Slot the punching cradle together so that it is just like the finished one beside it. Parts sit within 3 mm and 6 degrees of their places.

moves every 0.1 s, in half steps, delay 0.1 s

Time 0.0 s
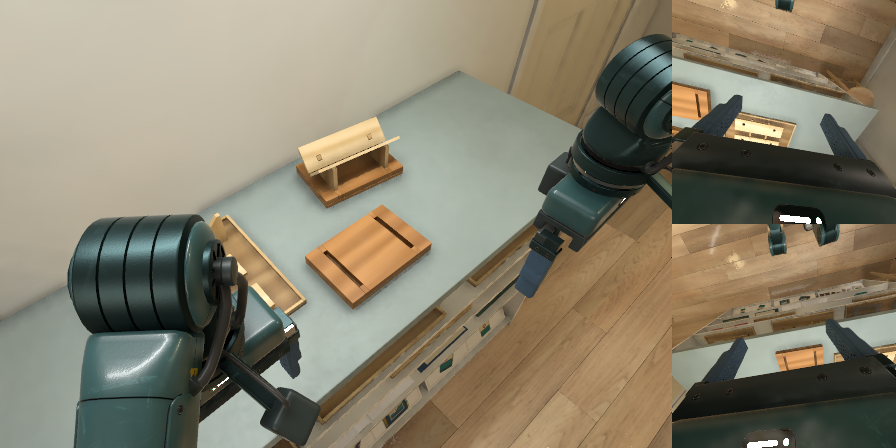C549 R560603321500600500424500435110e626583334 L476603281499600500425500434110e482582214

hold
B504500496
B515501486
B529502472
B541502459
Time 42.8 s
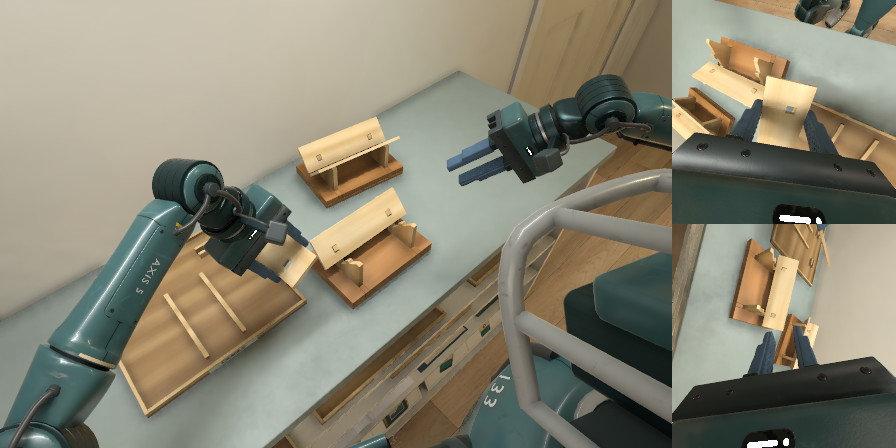C549 R542620376423563512438422511027e658605357 L480635347542589517436542436057e432607270

R422488439500488506500e442472523 L530490488510536495500
R426486440500488504500e439470520 L528490487510534495500
R426486440502488505500e438470517 L528490487510534495500
R425490442500490506500e434472516 L529490485510534495500
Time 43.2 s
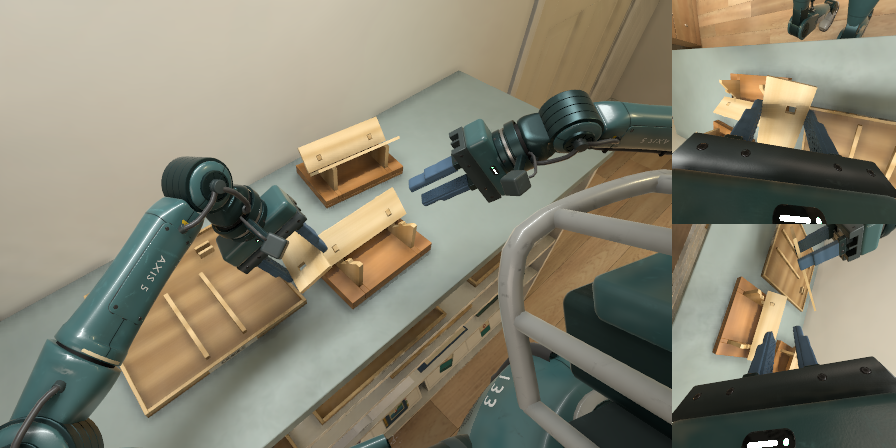C549 R525617363420560506440420505027e645599362 L487633344549586512423549460057e432607271

R433498456500492506500e439478514 L529490485511534493500
R440504467500492504500e443484511 L531490486511534493500
R450514479 L528492489510532495500
R460518492 L523492489510528497500
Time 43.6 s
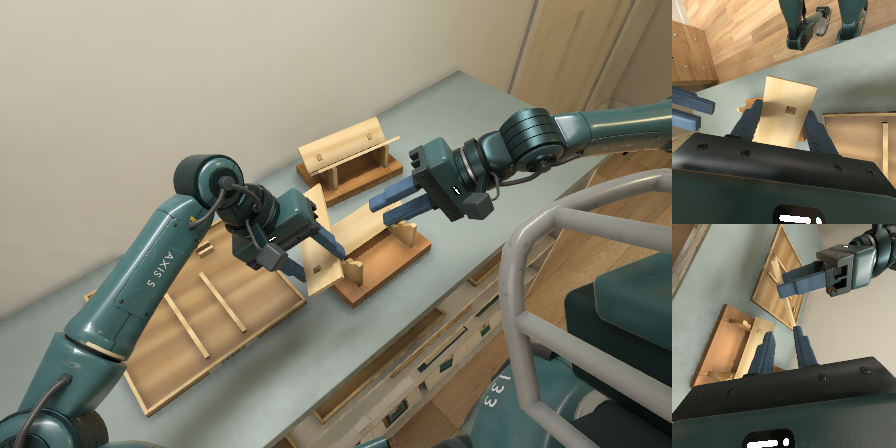C549 R511618353418557501443418501027e631593365 L494630341555583505418555485057e432607273

R473516498 L516494491508522496500
R481512499 L514496492505516498500
R491508501
L503498499500502500500
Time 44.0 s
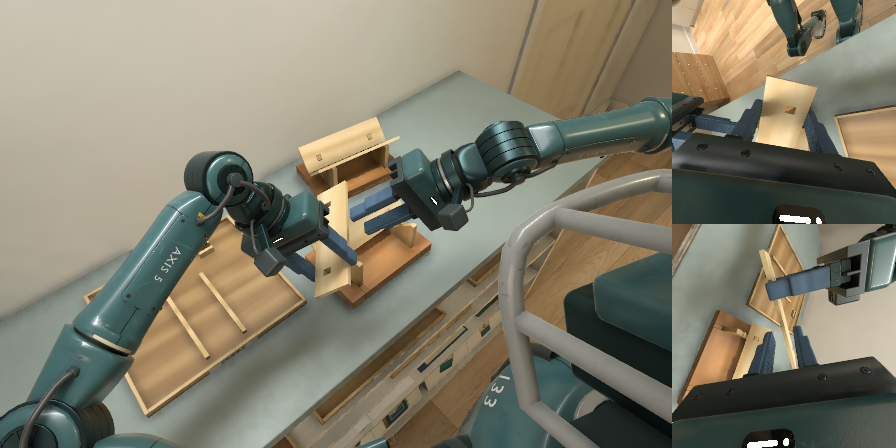C549 R505621353418557500443418501027e625593366 L497629339557582501418557501057e432608275

hold
hold
hold
R489508500
R478516501502498501500
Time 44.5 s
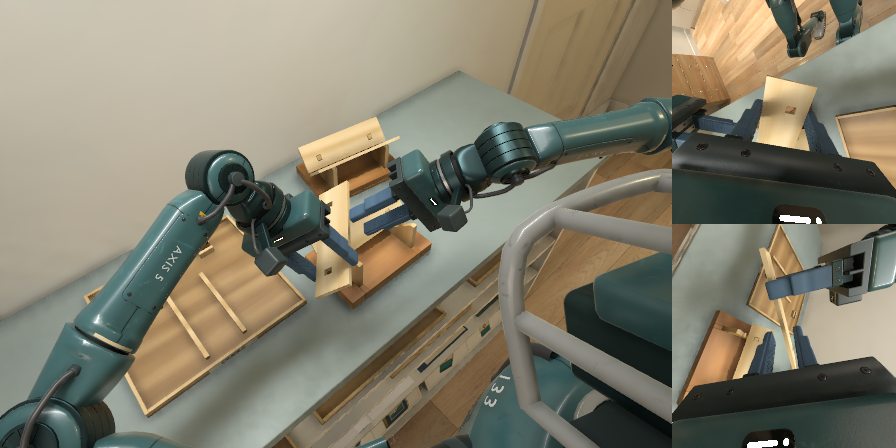C549 R505621353418557501443418501027e624593366 L498629339557582500418557501057e433608276

R470522501
R466524500499500502500
R474520501499500502500
R485514501
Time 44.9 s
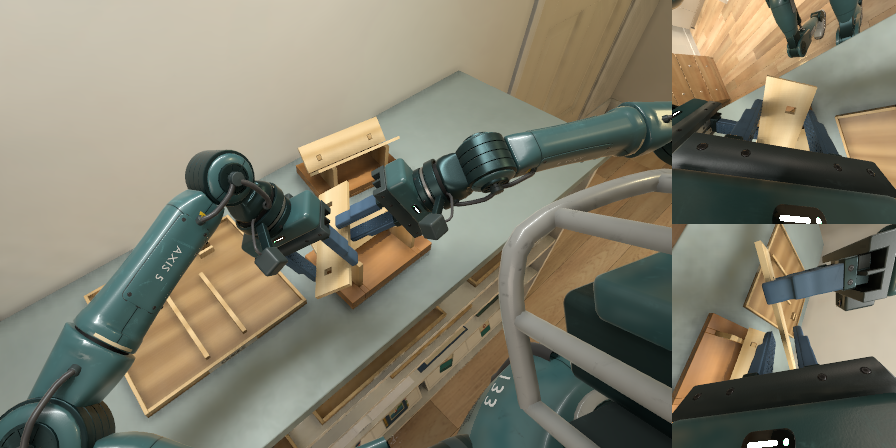C549 R499625353418557500443418500027e618594368 L498629339557582500418557501057e433608276

L500500500
hold
hold
R500500500500500500474
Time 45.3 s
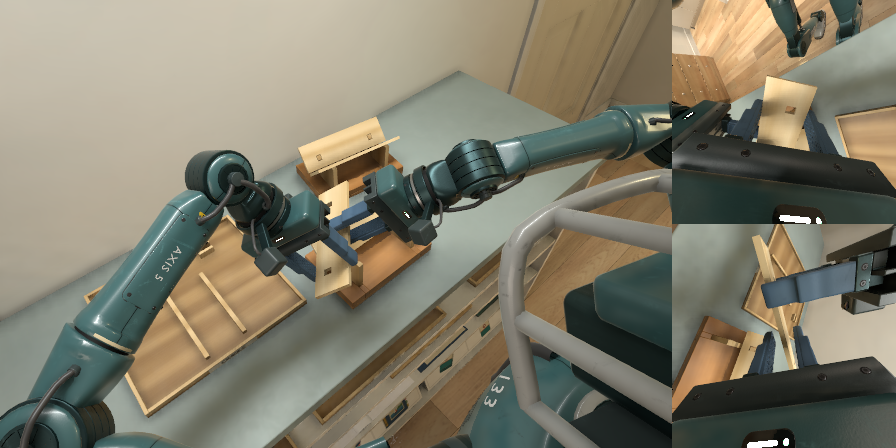C549 R497627353417556500444417500027e616595368 L497629339557582500418557501057e433608275

hold
hold
hold
hold
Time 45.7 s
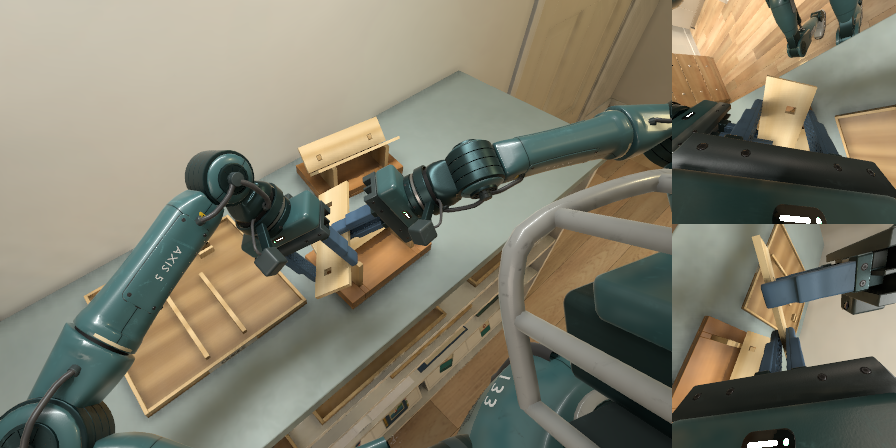C549 R497627353417556500444417500006e616595368 L498629339557582500418557501057e433608275

hold
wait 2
L500498500500500500514
L500498500500500500512
L500500500
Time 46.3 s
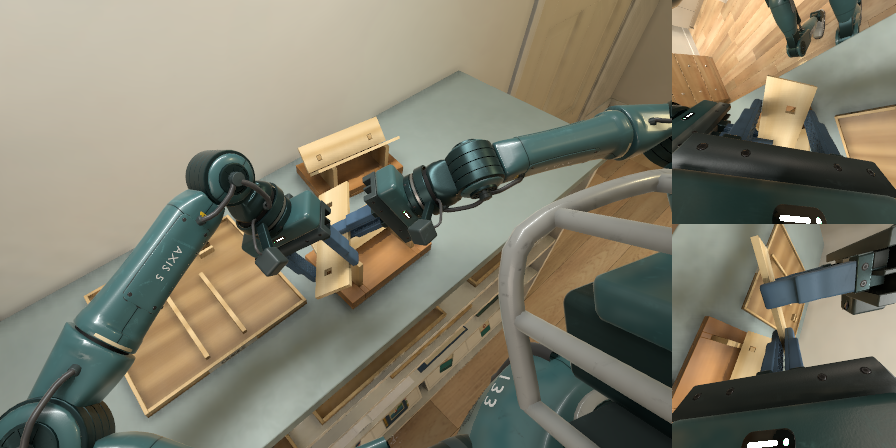C549 R497627353417557500443417500005e616595368 L498629339556583501417556501064e433608276

hold
hold
R500498500
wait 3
L494492500
L487484500
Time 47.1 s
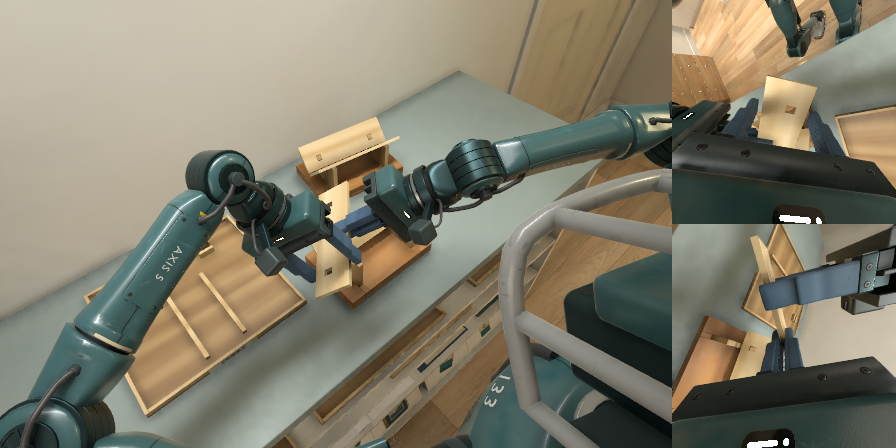C549 R497627353417556500444417500005e616595368 L498629339557582500418557501069e433608276

R505502504500506500500 L481472499
R509506510499514497500 L477466500
R513508516498522495500e503474486 L477464500
R519514518496528494500e502470484 L476464502e505484498
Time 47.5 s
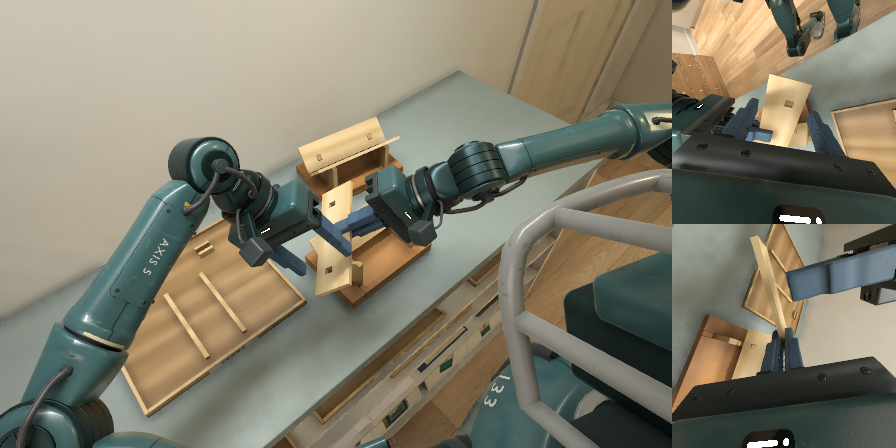C549 R498628354418557504443418503005e617593367 L494624339557582501418557501069e433607275

R522514521498532495500 L478470501
R523514524498536493500 L485480499
R525516524496538492500 L494490500
R525516524496536492500
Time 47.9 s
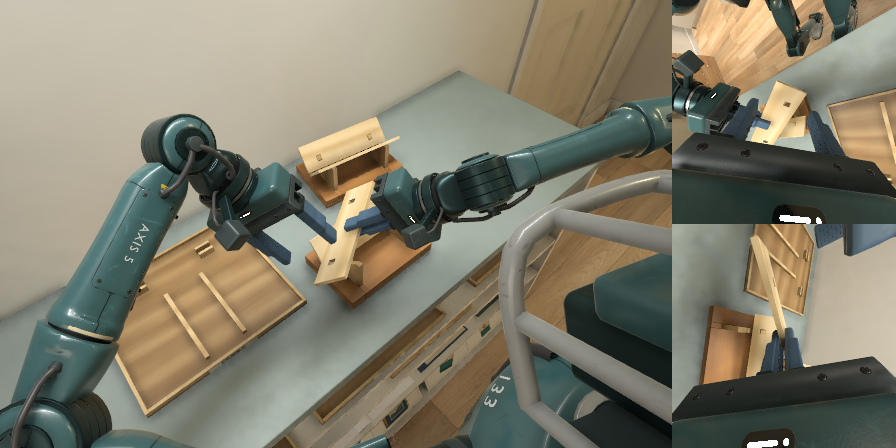C549 R503631359424561522442421519005e617588364 L489617339557582501418557501069e434604275

R525518524496536492500
R526518522496536492500
R526520522496536492500
R526526522496536492500e478484490
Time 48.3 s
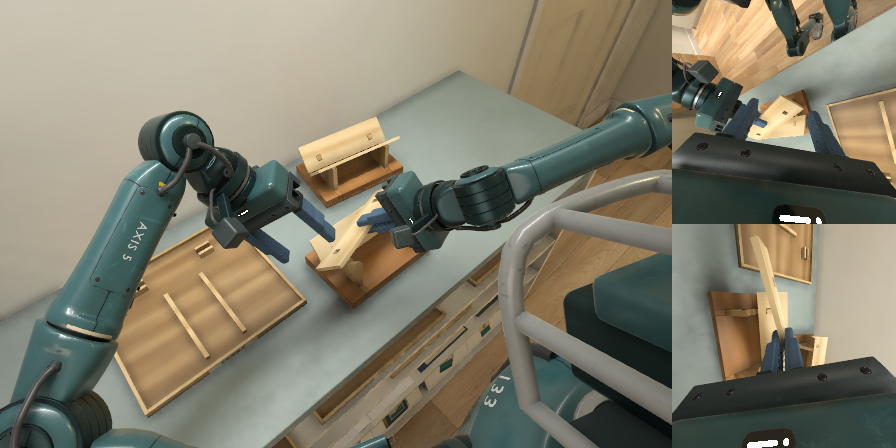C549 R508635364436566540446425537005e615584362 L489617339557582501418557501069e434604275

R525532520498532495500e478488492
R520536516498526495500
R515538512498520495500
R509536505499512497500
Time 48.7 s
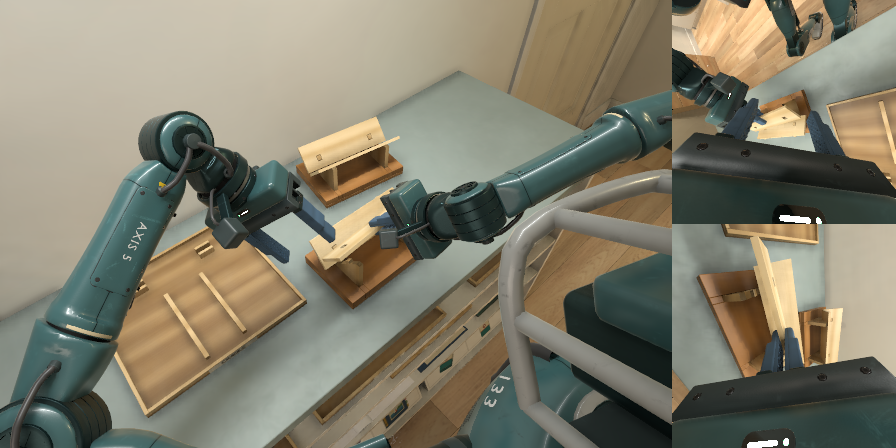C549 R514642369451570552453428551005e610583361 L489617339556583501417556501069e434604275

R504530501
R500520500
R498512499
R500508500
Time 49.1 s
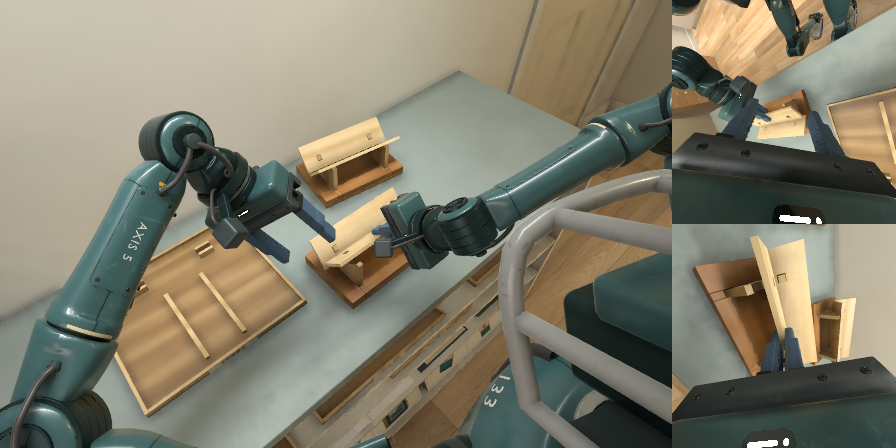C549 R515648370454570554455429554005e607585362 L489617339556583500417556501069e434604275

hold
hold
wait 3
R501500498
R501502496
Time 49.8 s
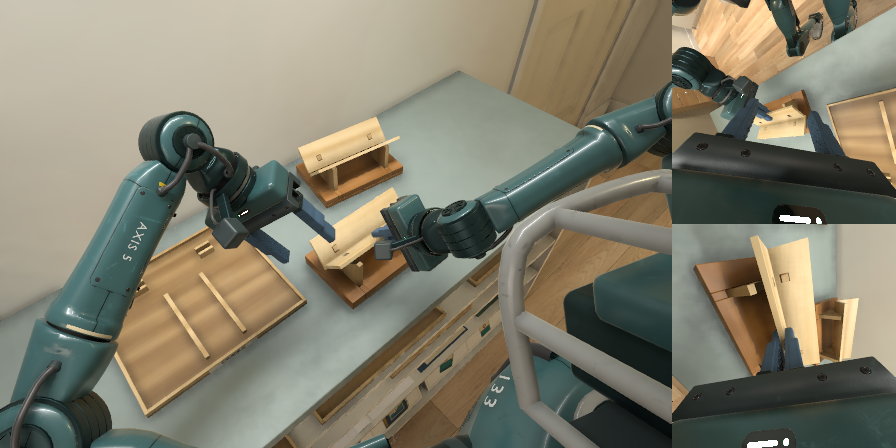C549 R515649370454570554455429554005e607585363 L489617339557582501418557501069e434604275

R501504496
R503504497
R503504497
hold
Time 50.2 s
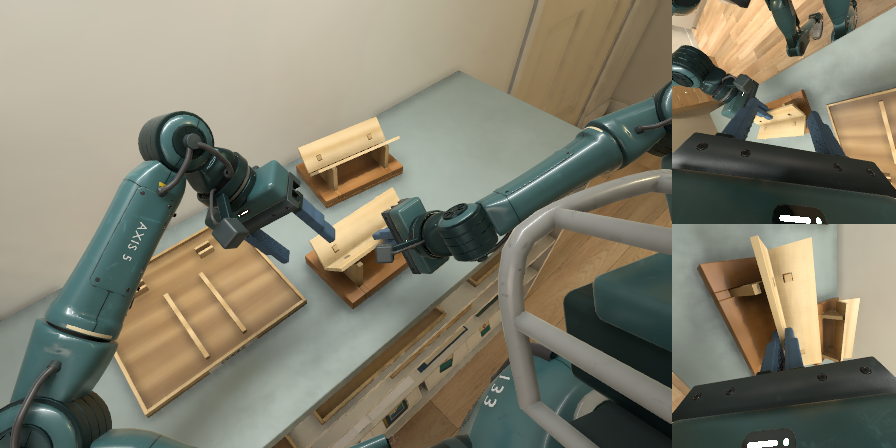C549 R515650369454570554455429554005e607585363 L489617339557582501418557501069e434604275

R501504496
R504508495
R504508495
hold
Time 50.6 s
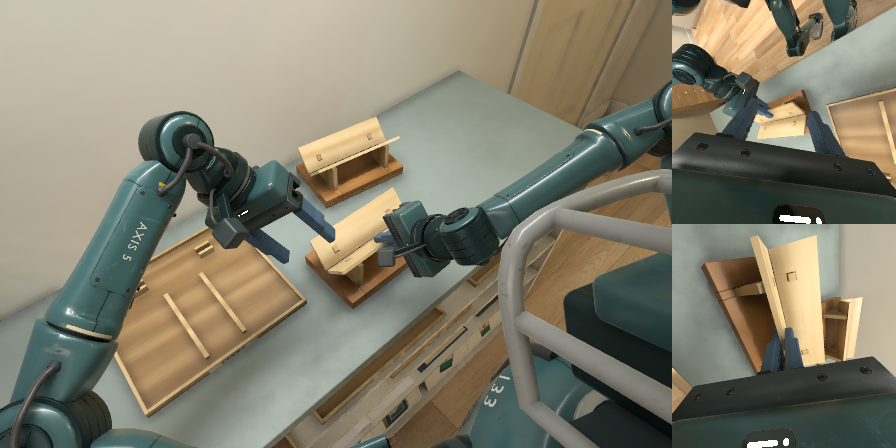C549 R516651368454570554455429554005e607586363 L489617339557582501418557501069e434604275

hold
hold
R501500498500500500515
hold
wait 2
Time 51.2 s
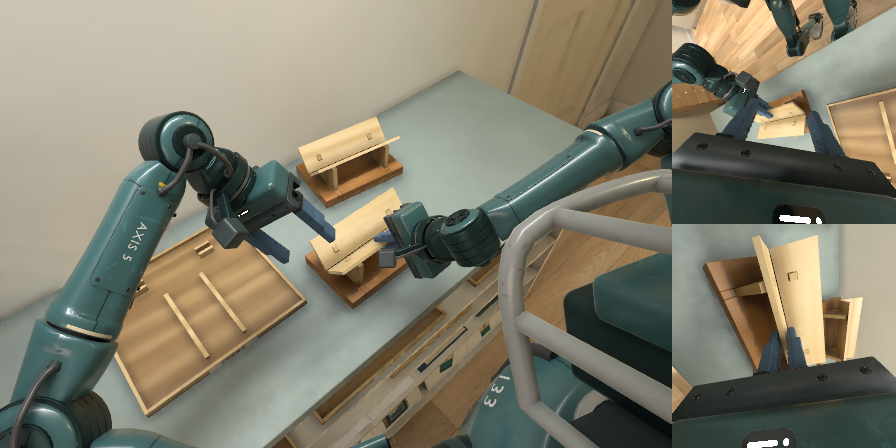C549 R516651368454570554455429554015e607586363 L489617339557582501418557501069e434604275

hold
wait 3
R504494495
R510486491
R516476487
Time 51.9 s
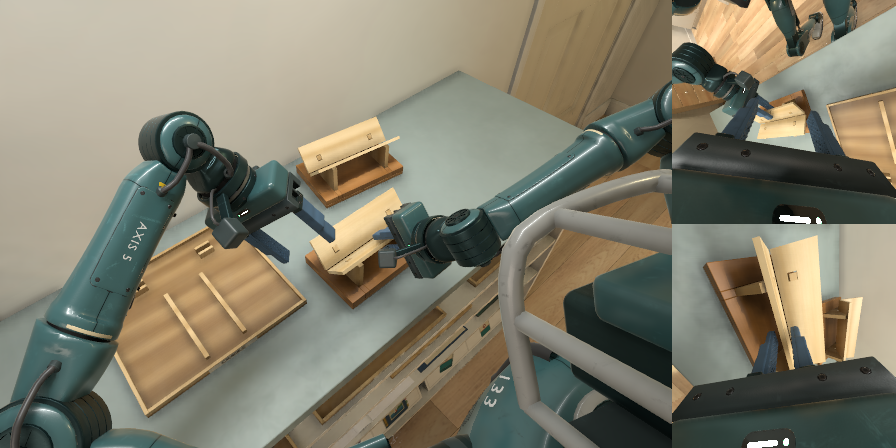C549 R516651367454570554455429554020e607586363 L489617339557582500418557501069e434604275

R523466485
R531454492e540474483
R538448501
R543442512
